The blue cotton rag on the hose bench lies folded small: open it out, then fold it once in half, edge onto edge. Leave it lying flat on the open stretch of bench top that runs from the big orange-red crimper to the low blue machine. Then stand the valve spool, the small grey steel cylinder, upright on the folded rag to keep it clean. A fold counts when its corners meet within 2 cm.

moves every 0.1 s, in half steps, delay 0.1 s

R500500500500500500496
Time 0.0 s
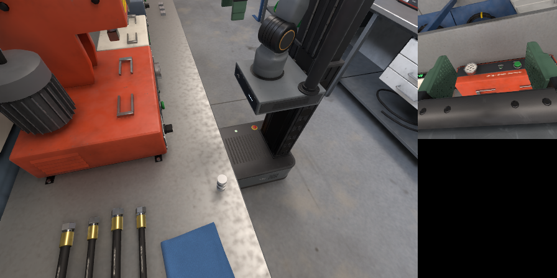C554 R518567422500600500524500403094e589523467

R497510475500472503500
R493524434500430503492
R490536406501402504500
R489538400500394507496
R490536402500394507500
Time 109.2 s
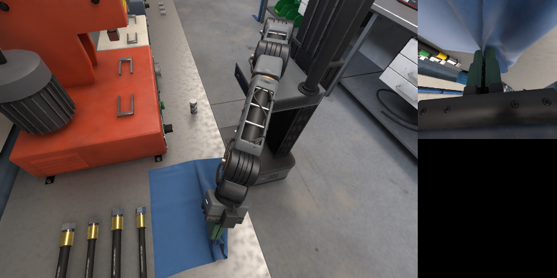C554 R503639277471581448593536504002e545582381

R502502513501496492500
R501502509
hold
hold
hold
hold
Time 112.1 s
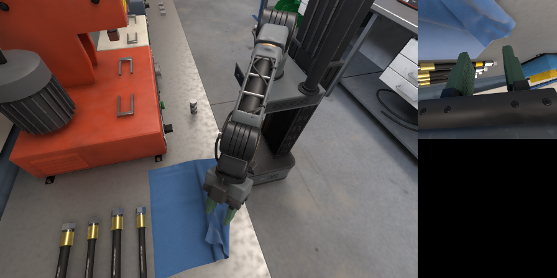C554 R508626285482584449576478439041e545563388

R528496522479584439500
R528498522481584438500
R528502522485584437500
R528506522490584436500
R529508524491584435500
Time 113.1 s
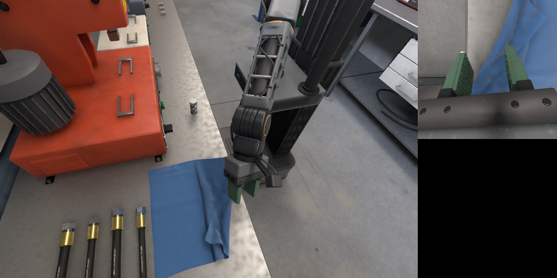C554 R524628298497583445406478472045e550547397

R516504513495548462500
R503502505
R500500500499502498500
hold
hold
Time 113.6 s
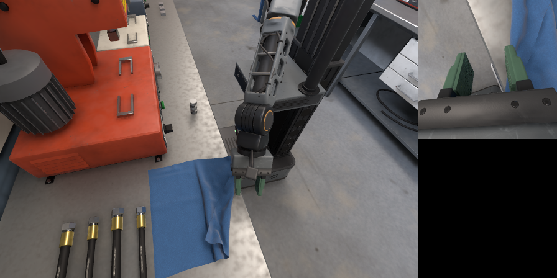C554 R527629300499582442400500502045e550545399

R476510487516498501490
R452520477532498500479
R440526474539500500500
R444524476536500499468
R452524480528500502500
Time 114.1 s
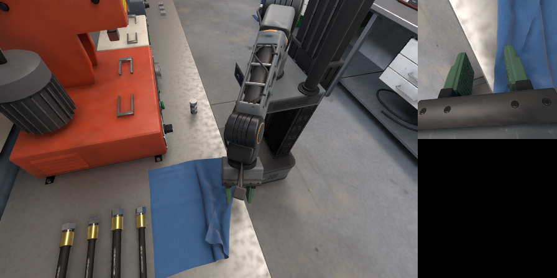C554 R517633296500592462400500501035e544562388

R460526484521500502476
R471528491
R482530495503500500500
R492526499
R497524500
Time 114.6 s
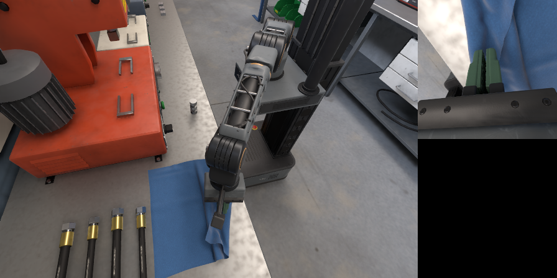C554 R509640293500597475400500500003e540579383

R499516498
hold
hold
hold
hold
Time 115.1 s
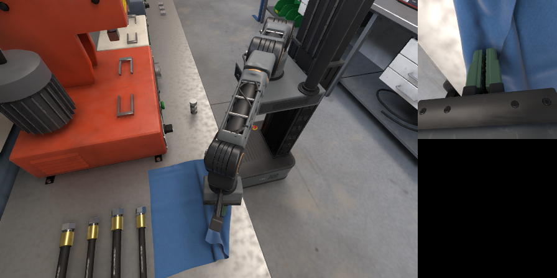C554 R509643292500597474400500500003e540580383

R500500500
R500502500
hold
R500502500
R500502500
R500504500
R500504500500500500497
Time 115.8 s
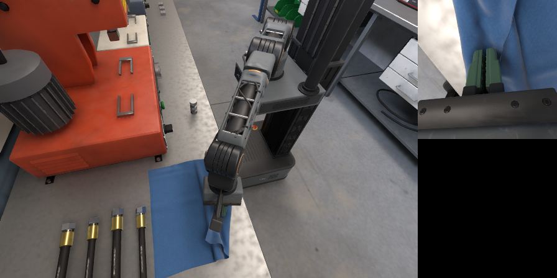C554 R509644292500597474400500500003e540581383

hold
R501502502
R500502500500500500509
R500502500
R500504500
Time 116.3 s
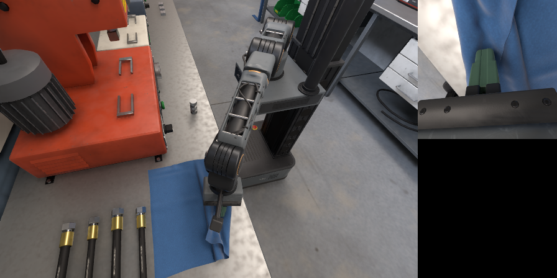C554 R509644292500597474400500500000e540581383

R500500500
hold
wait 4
R498498501
R501496502
R510496500
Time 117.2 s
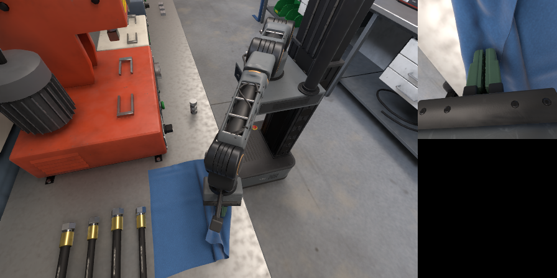C554 R509644292500597474400500500002e540581383

R520498501
R524500500
R524500500
R524498500
R524500500
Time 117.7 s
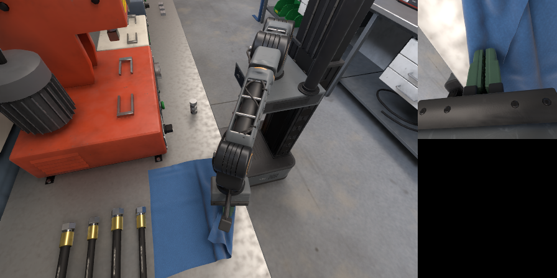C554 R514644292499597474400500500002e543577383

R524500500
R524500500
R524500500
R522500499
R513498501
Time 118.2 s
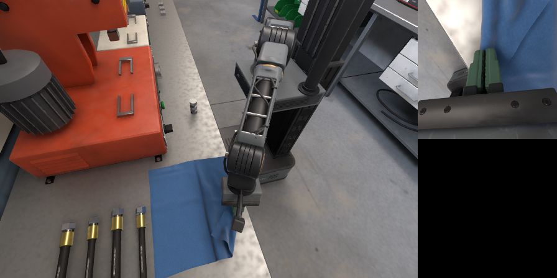C554 R521644292499597474400500500002e546573383

hold
hold
hold
R503484500500500500505
R505468504497502500513
R510464510490504500500
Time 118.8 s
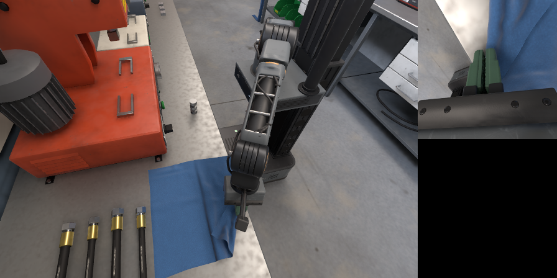C554 R523641293499596473400500501004e547569384

R515470518483504500526
R518474526476506500500
R520474532471508501523
R521476534471510501500
R520480532471508501500
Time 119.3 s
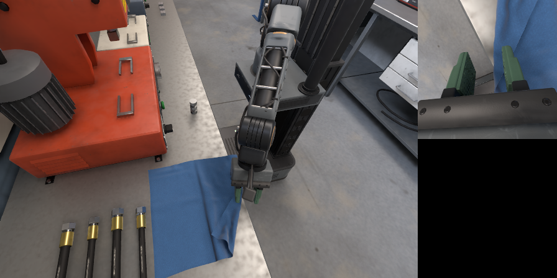C554 R527633300496588452400500508045e551549395

R512488521483504500500
R503496508496502501500
hold
R500502500500500500500
hold
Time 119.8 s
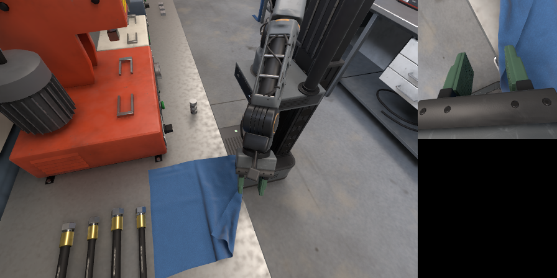C554 R529632303495584446400500510045e552545398

hold
R486510505502506499505
R474520511503512500507
R472526512503512500500
R480526509503508500500
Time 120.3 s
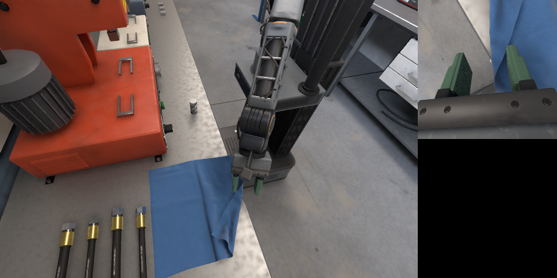C554 R525635304492585447401500515052e551546398

R489526505500506500500
R497524502
R500524500500500500500
R500522500
R500514500
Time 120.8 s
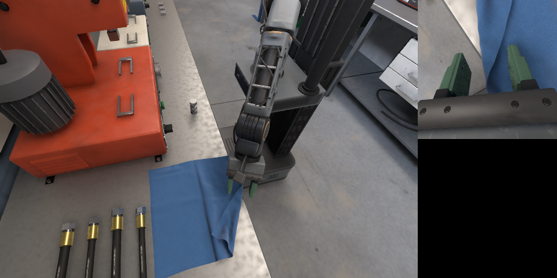C554 R524641305490585448402500519052e550548396

R500504500
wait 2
R498500501500500500460
R500500503500500500460
R500500500500500500460
hold
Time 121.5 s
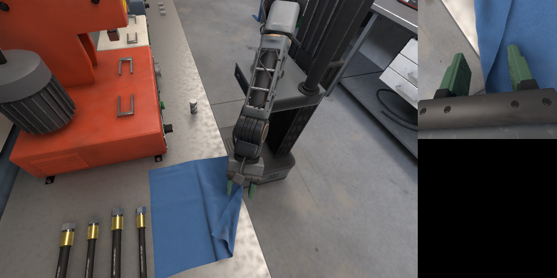C554 R523643305490585448402500519048e549549395

R500500500500500500467
hold
hold
hold
hold
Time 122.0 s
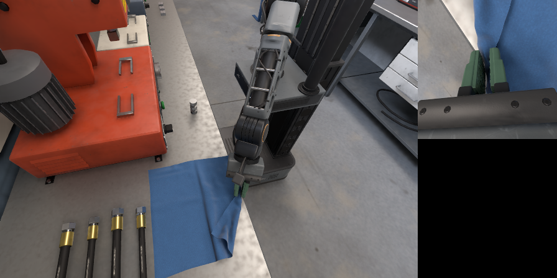C554 R523643305490585448402500519011e549549395

hold
hold
hold
R500500500500500500495
R500500500500500500495
R500500500500500500495
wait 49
R496490501499494496500
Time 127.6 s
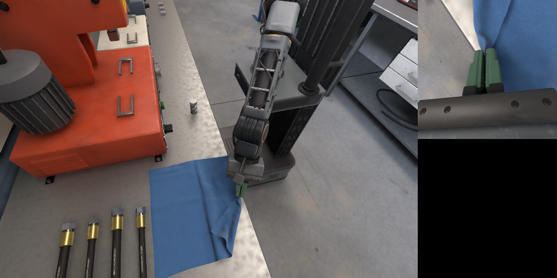C554 R523643305490585448402500519003e549549395

R490480500496486491500
R485476496494480487500
R482480495492476486500
R477484494491474484500
R472486495492472481500
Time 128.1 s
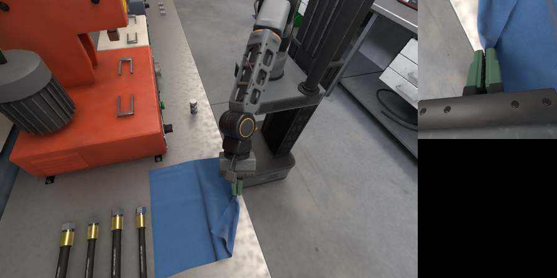C554 R520638304507583444401511503003e545549397

R467488494493468483500
R463490492492468486500
R458492493494468485500
R462494495495472486500
R476498497496482491500
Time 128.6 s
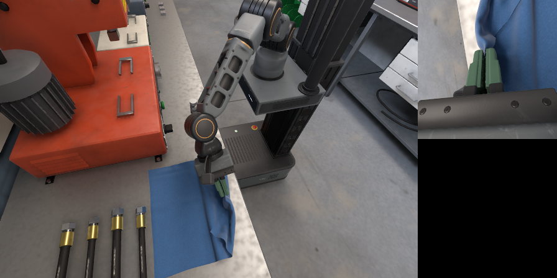C554 R510635302535576445407525474003e534559395

R493500500
hold
hold
R488490496502500506500
R474480491504500512500
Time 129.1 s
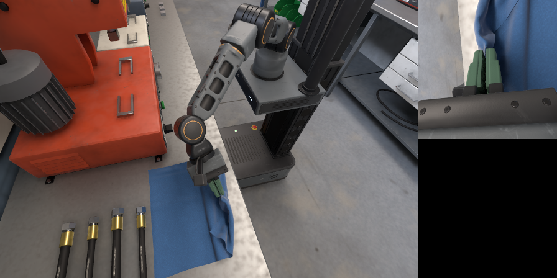C554 R508635302540574446409527469003e530564394

R468476489502500513500
R468480489502500513500
R466488490502502516500
R465494488500504517500
R462498488498504518500
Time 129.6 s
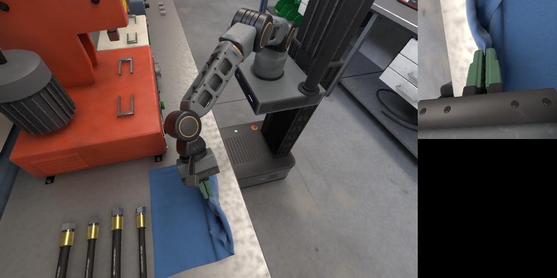C554 R499630299529580448406515470003e529567393

R464498486499504516500
R477498492499504508500
R493500497498502504500
hold
hold
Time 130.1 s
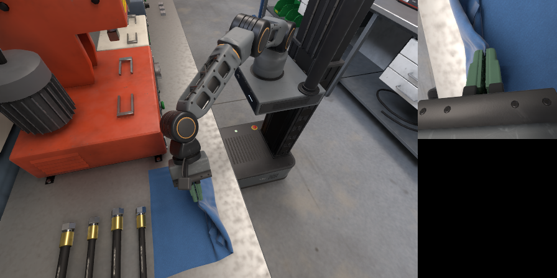C554 R493630297520582446404505472003e529570393

R500500500
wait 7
R506514501502496496500
R508528501504494492500
R509534499503494490500
R510532500501494492500
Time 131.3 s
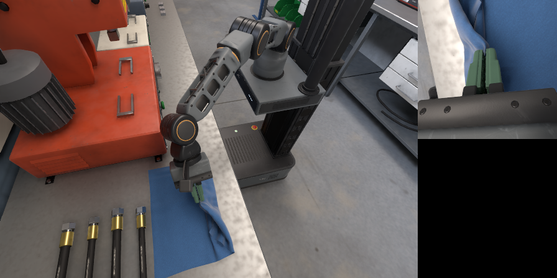C554 R494633297524582448405508470003e528573392

R511530502501494494500
R508528501501496494500
R504518499
hold
hold
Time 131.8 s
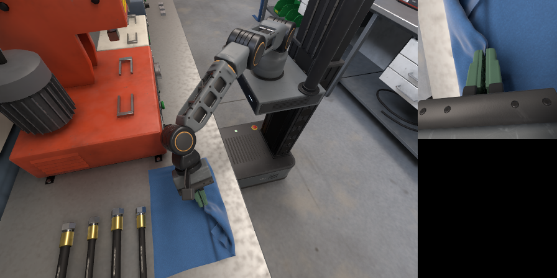C554 R497640297531581450407514466003e527579390

hold
R512500506
R522500511500500500516
R519498509
R507500503500500500519
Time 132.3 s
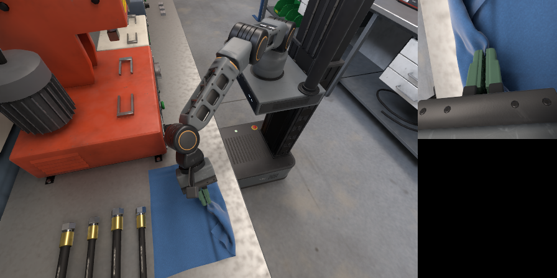C554 R500640298530581450407514466003e528574391

R500500500
hold
R500498500
hold
hold
R497498500
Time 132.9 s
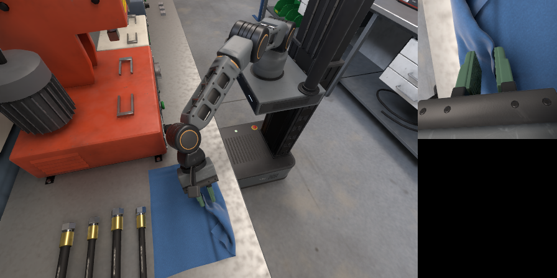C554 R500640298531581450407514466022e528574391

R494490499
R494478499
R497458500502500503500
R500442497505500507506
R505442497505488518500
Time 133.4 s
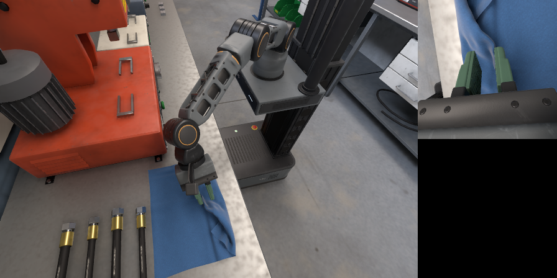C554 R499632298529582451407512467022e529571392

R507456500503468529519
R508470501498444546500
R512482504497426558518
R514488502496418564500
R512490504494416565516
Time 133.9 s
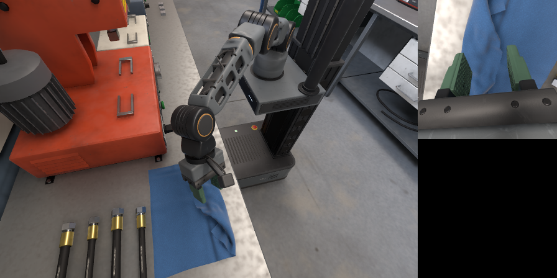C554 R502624298513591461440476424053e535565391

R511488505494416565500
R515488504496414564513
R514490502499414562500
R514492502501414558500
R517494503511410551500
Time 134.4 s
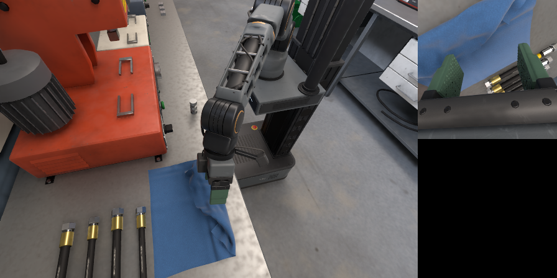C554 R505622299492591460522462410075e541556393

R520496503521408547500
R518500502527408545500
R518500502528408544500
R520500503527408545500
R520502503525406543500
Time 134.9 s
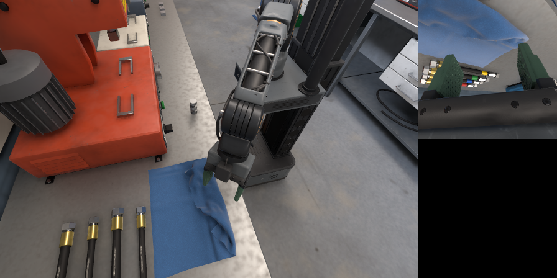C554 R510621299484594468592502461075e546555393

R520500503527406542500
R518500502529408541500
R518504505533408536500
R514508510535406529500
R512510511538404527500
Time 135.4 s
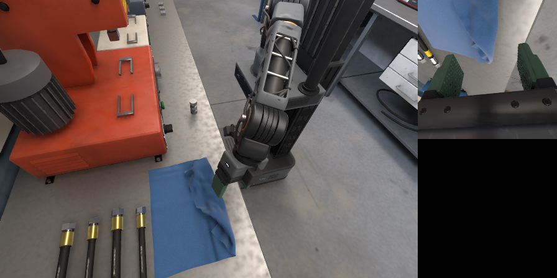C554 R515622301475594476574534557075e551554391

R514510512540404526500
R514510512541406527500
R512510511540406526500
R512510511540406526500
R512510511537412525500
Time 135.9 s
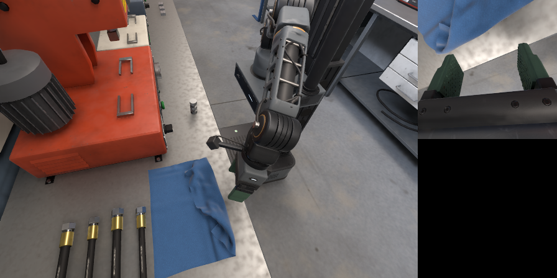C554 R518625304469594486501515599075e553555390

R507506507523444516500
hold
hold
hold
R468514503500504500500
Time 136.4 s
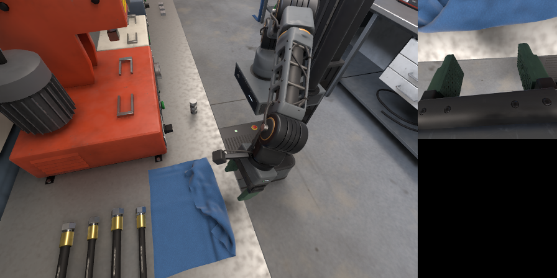C554 R519626305465593488467500594075e555555390

R435532504500506500500
R420540505498508501500
R426538506498510501500
R435536504500508500500
R443538503500506500500
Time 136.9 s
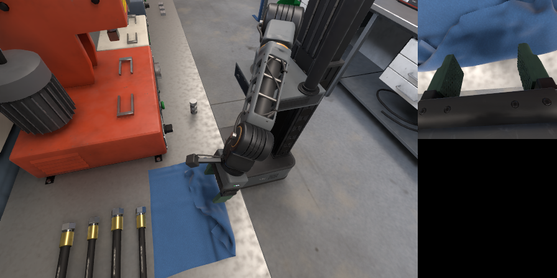C554 R503634306464593490473500596075e548561388

R465536503
R487532502
R498518501
R500508500
hold
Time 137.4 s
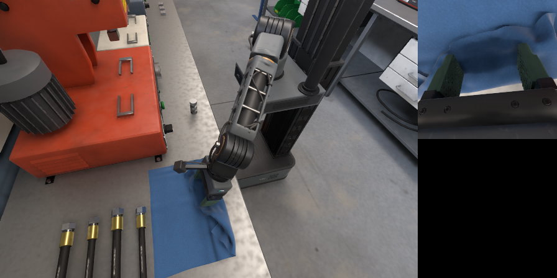C554 R496642306464593491475500597075e543568386

hold
R500500500
R500504500
R500506500
R500506500
R500506500
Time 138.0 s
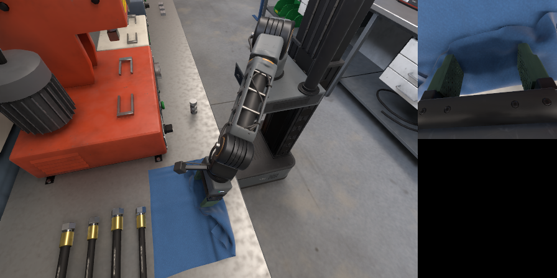C554 R496643306464593490475500597075e543569386

R500508500
R500506500
R500506500
R500500500
hold
hold
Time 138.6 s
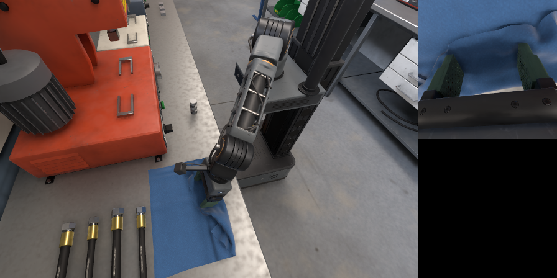C554 R497644306464593491475500597075e543569385

hold
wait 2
R508500504
R523502508
R537502511
R541504513500502500500
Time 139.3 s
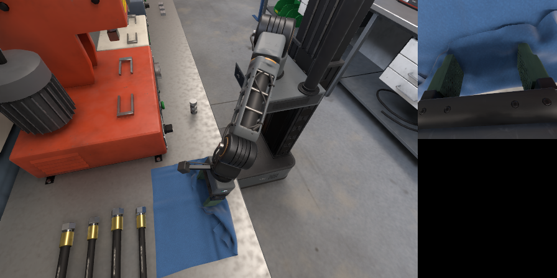C554 R500644307463593490475500597075e544567386

R542504515
R542504515
R542504515
R541504513
R534504510
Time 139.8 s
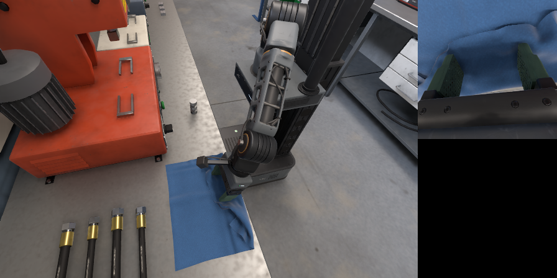C554 R511644311463593491476500597075e550560388

R516504506
R504504502
hold
hold
R501504509
R503504525
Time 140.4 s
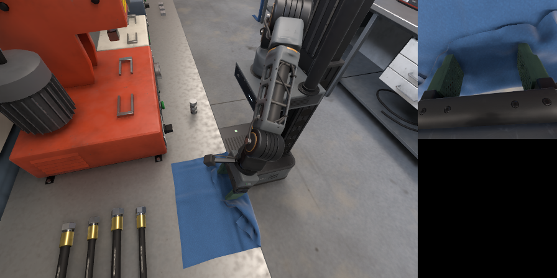C554 R514644312463593491476500597075e552558389

R505504538
R499504544500498497500
R494504543
R489504544500498500500
R489504544500498500500
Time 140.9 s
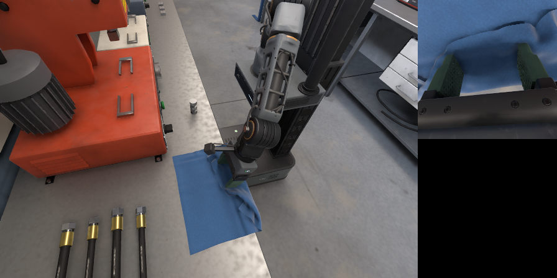C554 R515644322464593490475500597075e552550394

R487504544500498500500
R485502542500498500500
R487504544500498500500
R489504537500498500500
R494504519
